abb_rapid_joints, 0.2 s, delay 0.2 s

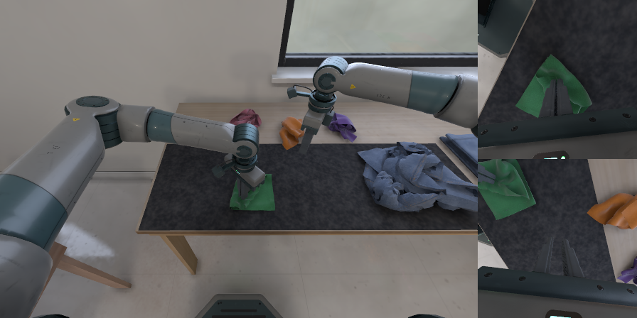R joints 89 42 -93 101 -92 87 -1, 616 -229 132, 0 0 -100, 87 -49 0, 20. L joints 81 15 -101 107 77 -80 47, 496 -16 20, 0 0 -100, 74 67 0, 2. Torso joints 704. Base. Head 0 49. Camera 135 -1 626, 66 0 -76, 0 -100 0
T_ROB_R: MoveAbsJ [89.1,41.8,-92.7,101.1,-91.5,86.6,-1.0], vmax, fine, tool0;
T_ROB_R: g_MoveTo 19.6;
T_ROB_L: MoveAbsJ [80.7,14.7,-100.8,107.2,77.2,-80.3,46.9], vmax, fine, tool0;
T_ROB_L: g_MoveTo 2.2;
Set_torso [704.0];
Set_base [0.0,0.0,0.0];
Set_head [0.0,48.8];

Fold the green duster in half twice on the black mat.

T_ROB_L: MoveAbsJ [80.5,14.4,-100.8,107.4,77.1,-80.3,47.4], vmax, fine, tool0;
T_ROB_L: g_MoveTo 0.0;
